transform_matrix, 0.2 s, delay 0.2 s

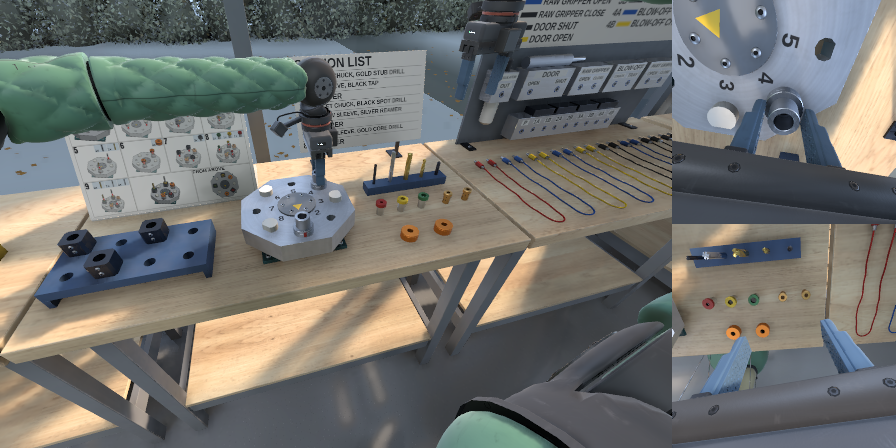R 594 -583 286, 0 0 -100, -2 -100 0, 76. L 692 -246 106, 1 0 -100, 98 -18 1, 39. Base. Camera 137 -41 459, 69 -31 -66, -41 -91 0
right matrix: 1.000 -0.023 -0.002 0.594 -0.023 -1.000 0.001 -0.583 -0.002 -0.001 -1.000 0.286; gripper: 0.076
left matrix: 0.178 0.984 0.005 0.692 0.984 -0.178 -0.001 -0.246 0.000 0.005 -1.000 0.106; gripper: 0.039
base: 0.000 0.000 0.000

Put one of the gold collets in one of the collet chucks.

right matrix: 0.998 -0.062 0.002 0.582 -0.062 -0.998 0.000 -0.579 0.002 0.000 -1.000 0.181; gripper: 0.035
left matrix: 0.297 0.955 0.004 0.692 0.955 -0.297 0.001 -0.216 0.002 0.004 -1.000 0.140; gripper: 0.058
base: 0.000 0.000 0.001
